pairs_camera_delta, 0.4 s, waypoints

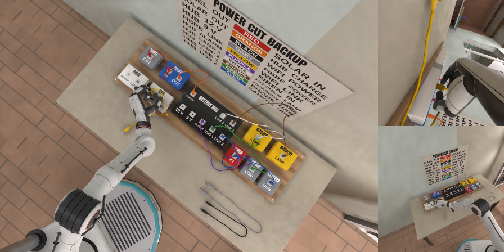R -166 -171 1253, 55 -70 46, -80 -59 5, 11, tips 24 43 154, 25 90 157, 9 61 103, -14 57 89, -31 56 81. Base. Camera 1277, 0 -15 -99

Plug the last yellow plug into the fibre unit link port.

position x=-30 y=+35 z=-27 rotation rx=-0.1 ry=+0.5 rz=-0.1 grip=-1 thumb thumb_x=+0 thumb_y=+0 thumb_z=+0 index index_x=+0 index_y=+0 index_z=+0 middle middle_x=+0 middle_y=+0 middle_z=+2 ring ring_x=+0 ring_y=+0 ring_z=+4 little little_x=+1 little_y=+0 little_z=+3 | base forward=+0 left=+0 turn_left=+0.0
